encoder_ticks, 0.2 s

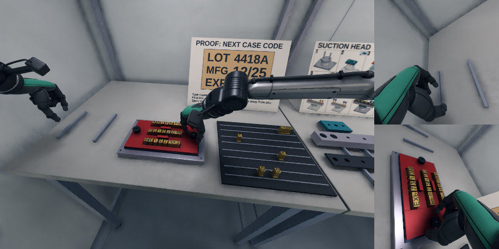R joints 122 44 -111 117 78 -47 38, 498 -36 41, 0 -1 -100, 75 66 -1, 26, tips 15 16 125, 15 71 125, 7 43 73, -10 40 65, -21 40 59. L joints 84 79 -60 107 68 -73 37, 554 387 101, 0 0 -100, -99 -16 0, 26, tips 15 -18 124, 15 -75 125, 6 -43 74, -10 -40 66, -21 -39 59. Torso joints 179. Base. Camera 180 -1 372, 74 -4 -67, -5 -100 1
3438,2553,782,3377,2931,1518,2481,26,15,16,125,15,71,125,7,43,73,-10,40,65,-21,40,59,3009,2944,1362,3264,2825,1218,2472,26,15,-18,124,15,-75,125,6,-43,74,-10,-40,66,-21,-39,59,179,0,0,2048

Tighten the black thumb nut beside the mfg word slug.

3377,2570,833,3301,3164,1550,2042,23,15,22,125,15,74,126,7,43,74,-10,40,66,-21,40,59,3008,2945,1361,3262,2826,1220,2470,26,15,-18,124,15,-74,125,6,-43,75,-10,-40,65,-21,-39,60,179,0,-1,2047
